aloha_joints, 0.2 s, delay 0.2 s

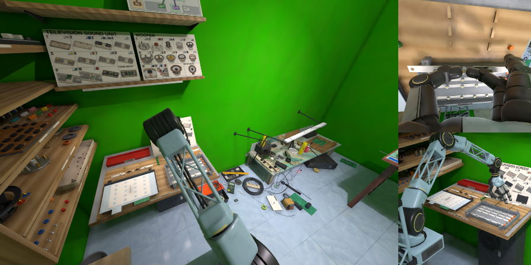R joints -19 51 -30 80 20 55 77, 852 -17 96, 1 -11 -99, 0 -99 11, 6, tips 0 -17 158, 30 95 177, 0 13 160, -30 94 176. Torso joints 505. Base. Camera 22 167 838, 77 -34 -54, -40 -91 0
[-0.332, 0.886, -0.522, 1.393, 0.354, 0.952, 1.348, 0.04, 0.000, -0.017, 0.158, 0.030, 0.095, 0.177, 0.000, 0.013, 0.160, -0.030, 0.094, 0.176, 0.505, 0.000, 0.000, 0.000]

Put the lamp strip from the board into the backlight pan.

[-0.396, 0.727, -0.535, 1.723, 0.338, 0.790, 1.310, 0.00, 0.000, -0.010, 0.154, 0.030, 0.094, 0.177, 0.000, 0.001, 0.154, -0.030, 0.094, 0.176, 0.505, 0.000, 0.000, 0.000]
